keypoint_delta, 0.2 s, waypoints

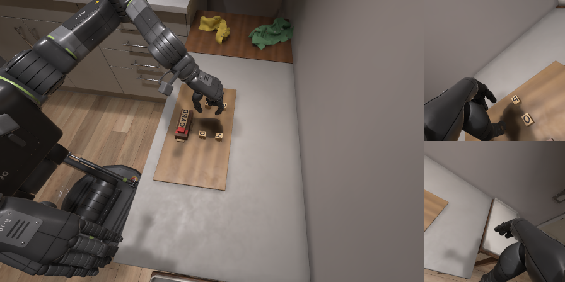R -216 386 31, 0 100 0, 95 0 -32, 96, tips 15 -12 123, 21 106 124, 4 106 125, -13 107 122, -28 104 102. L 0 503 390, 0 100 1, -99 0 17, 24, tips 15 -19 124, 15 -74 125, 6 -43 74, -10 -40 65, -21 -40 58. Camera 638, 2 87 49, 100 -2 0

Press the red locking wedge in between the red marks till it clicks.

R500500500499501500499501500 L511489502506501499497500501t500500500i500501500m500500500r500500501l501500501
